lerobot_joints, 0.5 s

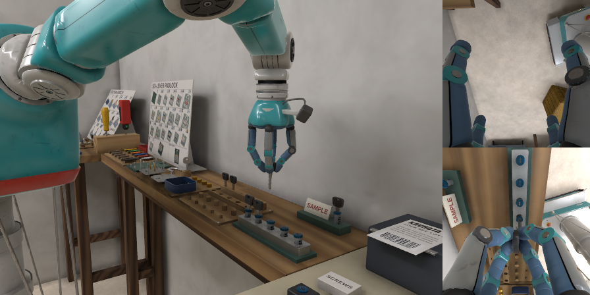R joints 64 110 -70 117 103 -74 -95, 336 -497 138, 0 0 -100, -45 89 0, 7, tips 0 -11 122, 10 0 122, 0 10 123, -10 0 123. L joints 70 126 -63 123 -65 86 -49, 269 502 236, 0 0 -100, 42 -91 0, 126, tips 0 73 123, 73 0 123, 0 -73 123, -73 0 123. Torso joints 405. Base. Camera -240 -864 294, 75 64 -18, 65 -76 0
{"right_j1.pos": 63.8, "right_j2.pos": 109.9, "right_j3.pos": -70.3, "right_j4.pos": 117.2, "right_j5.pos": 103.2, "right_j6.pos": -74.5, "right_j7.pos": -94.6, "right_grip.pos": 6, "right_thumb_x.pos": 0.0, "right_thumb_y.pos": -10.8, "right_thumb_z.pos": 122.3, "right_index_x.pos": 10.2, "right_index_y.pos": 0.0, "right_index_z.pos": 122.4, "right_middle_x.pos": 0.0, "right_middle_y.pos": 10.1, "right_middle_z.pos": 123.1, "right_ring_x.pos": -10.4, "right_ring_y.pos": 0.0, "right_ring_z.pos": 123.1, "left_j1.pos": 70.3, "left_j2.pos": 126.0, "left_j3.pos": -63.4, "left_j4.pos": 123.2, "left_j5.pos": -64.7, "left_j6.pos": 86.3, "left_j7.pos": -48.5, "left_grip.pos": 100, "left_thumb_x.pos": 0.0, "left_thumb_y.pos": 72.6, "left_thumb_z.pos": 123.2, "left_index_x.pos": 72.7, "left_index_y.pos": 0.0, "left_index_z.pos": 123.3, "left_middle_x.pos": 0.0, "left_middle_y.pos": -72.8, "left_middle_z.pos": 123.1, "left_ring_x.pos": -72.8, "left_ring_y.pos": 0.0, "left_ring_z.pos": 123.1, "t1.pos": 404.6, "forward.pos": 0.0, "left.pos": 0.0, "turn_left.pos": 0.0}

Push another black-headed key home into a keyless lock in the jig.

{"right_j1.pos": 58.4, "right_j2.pos": 109.1, "right_j3.pos": -74.0, "right_j4.pos": 117.3, "right_j5.pos": 99.3, "right_j6.pos": -66.6, "right_j7.pos": -95.4, "right_grip.pos": 0, "right_thumb_x.pos": 0.0, "right_thumb_y.pos": -1.1, "right_thumb_z.pos": 117.2, "right_index_x.pos": -4.0, "right_index_y.pos": 0.0, "right_index_z.pos": 114.5, "right_middle_x.pos": 0.0, "right_middle_y.pos": -6.7, "right_middle_z.pos": 113.6, "right_ring_x.pos": 5.6, "right_ring_y.pos": 0.0, "right_ring_z.pos": 114.0, "left_j1.pos": 70.3, "left_j2.pos": 126.0, "left_j3.pos": -63.4, "left_j4.pos": 123.2, "left_j5.pos": -64.7, "left_j6.pos": 86.3, "left_j7.pos": -48.5, "left_grip.pos": 100, "left_thumb_x.pos": 0.0, "left_thumb_y.pos": 72.7, "left_thumb_z.pos": 123.1, "left_index_x.pos": 72.4, "left_index_y.pos": 0.0, "left_index_z.pos": 122.7, "left_middle_x.pos": 0.0, "left_middle_y.pos": -72.8, "left_middle_z.pos": 123.1, "left_ring_x.pos": -72.8, "left_ring_y.pos": 0.0, "left_ring_z.pos": 123.1, "t1.pos": 404.6, "forward.pos": 0.0, "left.pos": -0.1, "turn_left.pos": 0.0}
